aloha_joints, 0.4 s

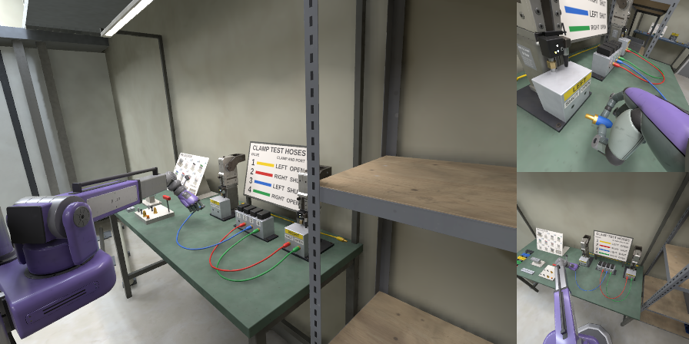R joints -32 83 219 -40 -88 138, 730 256 60, 41 2 -91, -8 -100 -6, 0, tips 18 35 104, 22 60 105, 7 32 69, -8 29 64, -17 31 56. Torso joints 683. Base. Camera -127 -860 586, 75 61 -24, 62 -78 -6
[-0.550, 1.444, 0.219, -0.701, -1.539, 2.412, 0.00, 0.018, 0.035, 0.104, 0.022, 0.060, 0.105, 0.007, 0.032, 0.069, -0.008, 0.029, 0.064, -0.017, 0.031, 0.056, 0.683, 0.000, 0.000, 0.000]

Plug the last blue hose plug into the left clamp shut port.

[-0.509, 1.420, 0.250, -0.657, -1.587, 2.414, 0.00, 0.020, 0.046, 0.097, 0.022, 0.047, 0.097, 0.007, 0.033, 0.069, -0.009, 0.029, 0.062, -0.017, 0.031, 0.057, 0.683, 0.000, 0.000, 0.000]
